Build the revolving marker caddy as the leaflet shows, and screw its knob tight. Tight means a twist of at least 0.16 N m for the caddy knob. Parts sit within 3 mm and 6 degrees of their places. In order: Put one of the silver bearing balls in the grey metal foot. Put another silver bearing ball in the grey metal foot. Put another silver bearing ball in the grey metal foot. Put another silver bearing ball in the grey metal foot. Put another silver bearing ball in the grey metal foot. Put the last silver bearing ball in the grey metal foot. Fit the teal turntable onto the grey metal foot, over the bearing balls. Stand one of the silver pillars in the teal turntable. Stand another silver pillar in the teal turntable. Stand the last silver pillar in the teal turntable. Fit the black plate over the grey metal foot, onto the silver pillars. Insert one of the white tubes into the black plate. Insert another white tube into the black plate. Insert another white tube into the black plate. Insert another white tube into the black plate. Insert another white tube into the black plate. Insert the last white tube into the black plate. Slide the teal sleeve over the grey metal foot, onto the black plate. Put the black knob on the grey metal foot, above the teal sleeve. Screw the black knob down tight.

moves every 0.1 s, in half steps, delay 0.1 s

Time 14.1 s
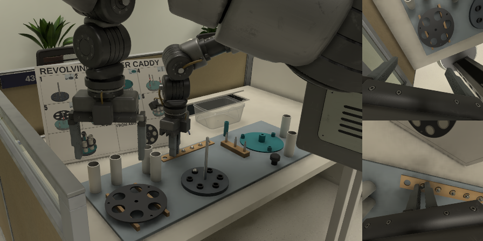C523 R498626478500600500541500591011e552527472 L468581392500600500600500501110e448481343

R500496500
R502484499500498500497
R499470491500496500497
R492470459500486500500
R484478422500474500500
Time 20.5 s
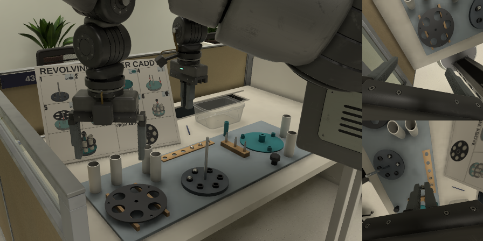C523 R507585473500600500434500575010e563492486 L468581392500600500600500501110e448481343

R523500386499468498500e477488472
R523502386499468498500e474490467
R523510389500468500500
R522524395500468500500
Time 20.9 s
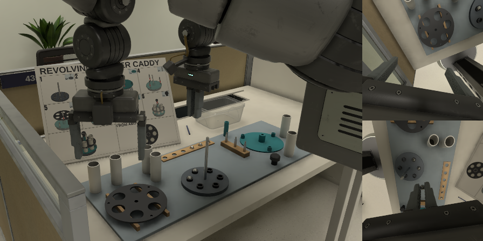C523 R512583451500600500419500558010e559489481 L468581392500600500600500501110e448481343

R518552414499474498500
R514580441497482499500
R506602470
R502610492e484578487 Le500498500
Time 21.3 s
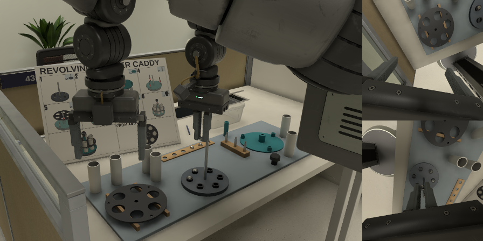C523 R516596432500600500409500542010e551500473 L468581392500600500600500501110e448481343

R502612499500500500500
R501602502
R502580499
R501556502
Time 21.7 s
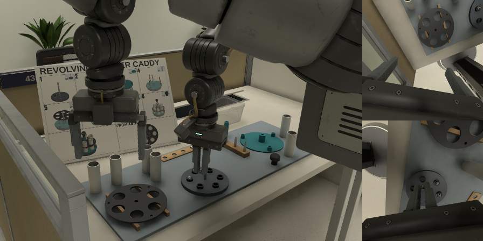C523 R516615432500600500409500541010e549512470 L468581392500600500600500501110e448481343

R501526502
R500510500
hold
R500500500
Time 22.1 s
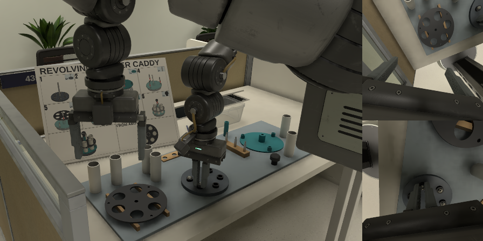C523 R516623432500600500409500541010e549518470 L468581392500600500600500501110e448481343

R500500500500500500508
hold
R500496500
R500482500
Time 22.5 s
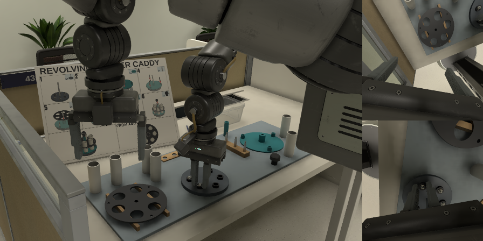C523 R516623432500600500409500541018e549518470 L468581392500600500600500501110e448481343

R500464500
R502434499
R502408499e505426511
R500390500e505410508
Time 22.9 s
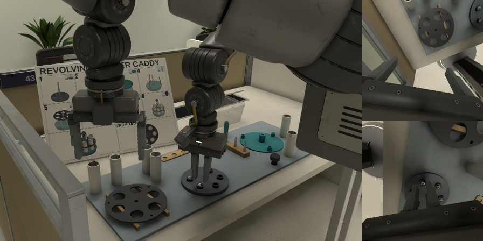C523 R516613432500600500409500541018e549509472 L468581392500600500600500501110e448481343

R499390503
R499394517499496498500
R498402540499492498505
R496430570500488500500
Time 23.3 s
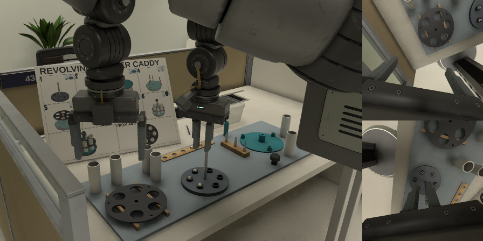C523 R516594433500600500409500541018e551496473 L468581392500600500600500501110e448481343

R495462594500484500503
R493486610500482500500
R492496615500480500500e540486539
R493500613500480500500
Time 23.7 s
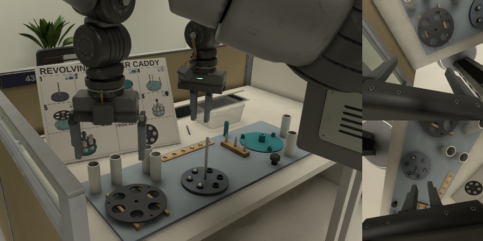C523 R514583450500600500405500531021e560488482 L468581392500600500600500501110e448481343

R494500611500480500500
R495504613500482500500
R493514610500482500500
R495540594502484499505
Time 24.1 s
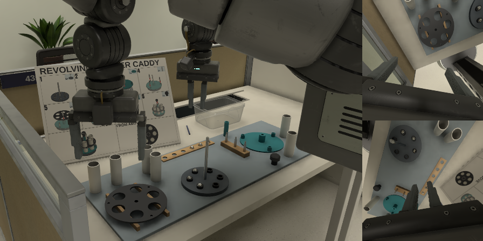C523 R513584473500600499401500517021e567487488 L468581392500600500600500501110e448481343

R497570572503486501500
R498596540
R498606516501498502497
R500610500
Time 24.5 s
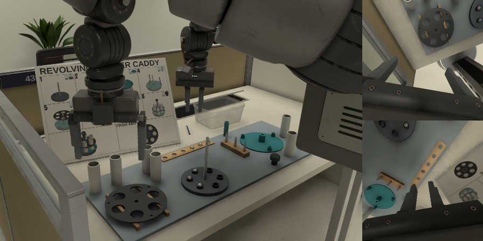C523 R512596489500600500400500508026e566496490 L468581392500600500600500501110e448481343

R499606498
R501582497
R501554497
R499526498
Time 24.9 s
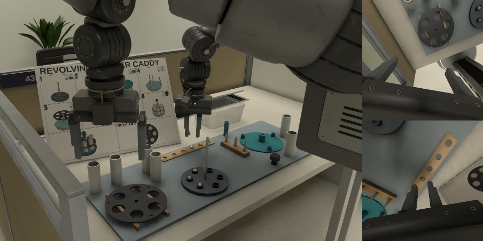C523 R512618489500600500400500508023e563514488 L468581392500600500600500501110e448481343

hold
R500500500
hold
R500500500
R500510500e503518501
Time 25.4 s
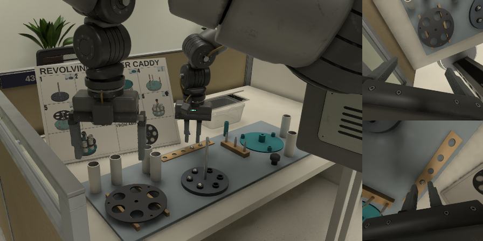C523 R512620489500600500400500508023e563515488 L468581392500600500600500501110e448481343

R501522497
R502530499
R500526500
R502516499
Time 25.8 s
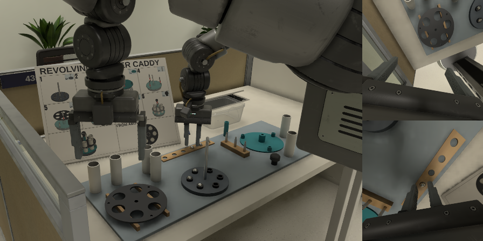C523 R512624489500600500400500508023e563519487 L468581392500600500600500501110e448481343

hold
R500500500
R501500502500500500485
hold
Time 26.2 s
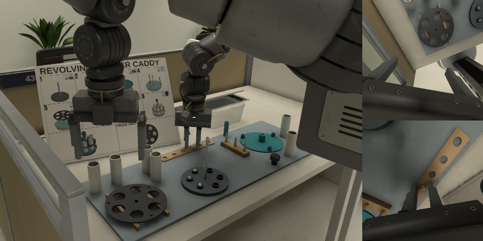C523 R512626489500600500400500508023e563520487 L468581392500600500600500501110e448481343

R500500500
hold
R500500500500500500497
hold
R500498500500500500497
R500484500
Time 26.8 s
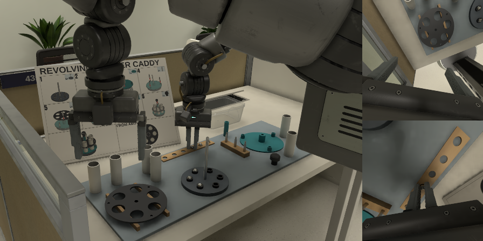C523 R512626489500600500400500508010e563520487 L468581392500600500600500501110e448481343

R500466500
R500436500
R500412500
R500394500
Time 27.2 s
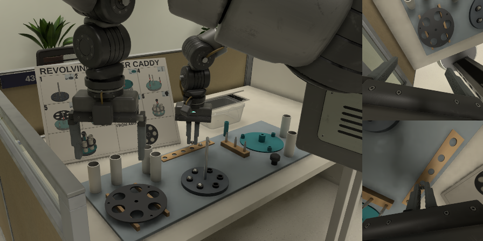C523 R512620489500600500400500508010e564516489 L468581392500600500600500501110e448481343

R502392499
R502392492499496498500
R503396483499494498500
R512412456500484500500
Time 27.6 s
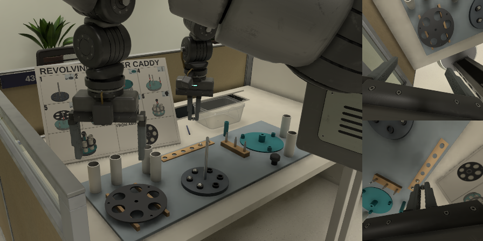C523 R512598489500600500400500507010e567500492 L468581392500600500600500501110e448481343

R518436429500474500500
R523466408499468498500
R525486400499464498500
R526500397499462498500
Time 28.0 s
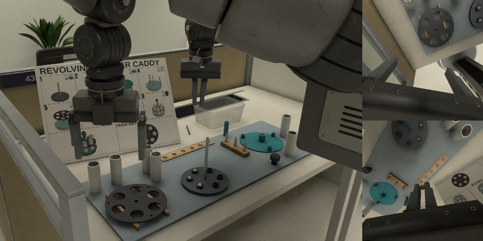C523 R515584476499600500400500491010e569490492 L468581392500600500600500501110e448481343

R526500397499462498500
R526500394499462498500
R526502397500464500500e468490466
R527514399500464500500
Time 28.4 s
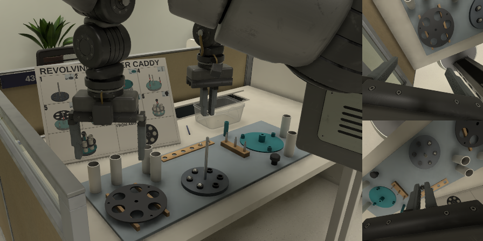C523 R521583455500600500406500465010e565488487 L468581392500600500600500501110e448481343

R526530404500466500500
R518558426497474499500
R511586455497482499500
R506604480
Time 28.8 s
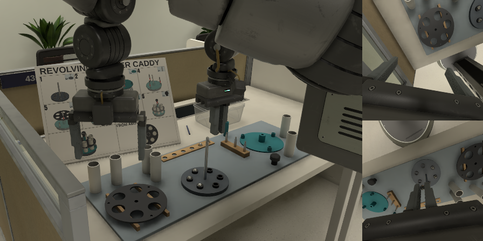C523 R525589436500600500417500445010e557492480 L468581392500600500600500501110e448481343

R501606494
R500604500e491578489
R501598502
R502574499
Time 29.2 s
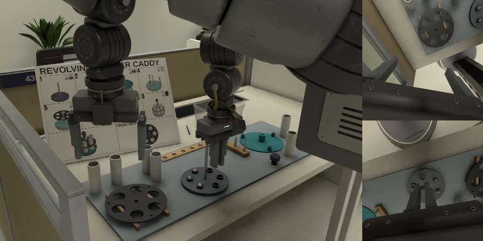C523 R526611434501600499419500442010e553509477 L468581392500600500600500501110e448481343

R502550499
R500524500
hold
hold
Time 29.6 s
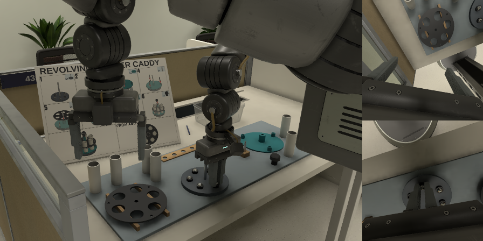C523 R526623434500600500419500442010e553518476 L468581392500600500600500501110e448481343

hold
R500500500500500500508
R500498500
R500484500
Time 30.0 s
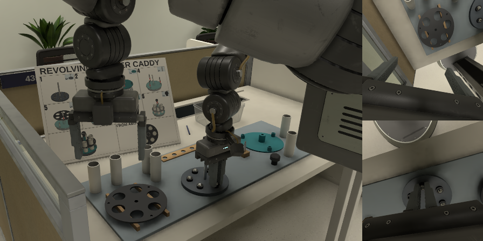C523 R526623434500600500419500442017e553518476 L468581392500600500600500501110e448481343

R500464500
R501436502
R504414507500496500500
R515410526500486500500e523418531
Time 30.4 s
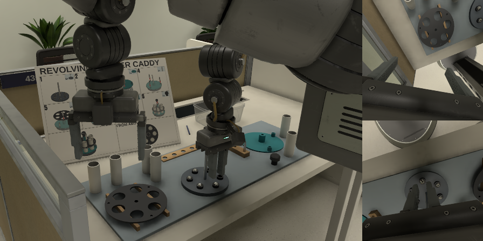C523 R526614434500600500419500442018e553513477 L468581392500600500600500501110e448481343

R527424549499478498505
R537450571499470498500
R543478580500464500500
R541494581500462500497
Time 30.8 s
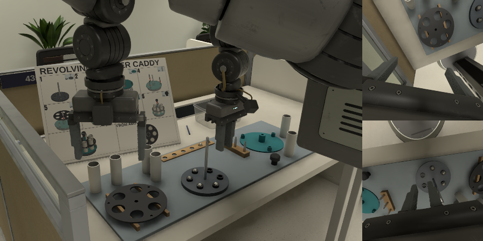C523 R532600444500600499430500429023e560499485 L468581392500600500600500501110e448480343

R536498580500462500500
R524500580502464499500
R513500578502464499500
R498500578500462500500
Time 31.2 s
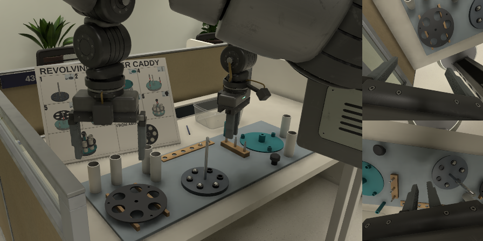C523 R538600461500600500451500413020e572496496 L468581392500600500600500501110e448480343

R486500576500462500500e526486514
R471500576500462500500e513486506
R458498571500462500503e498492497
R448498570500462500500e487498492
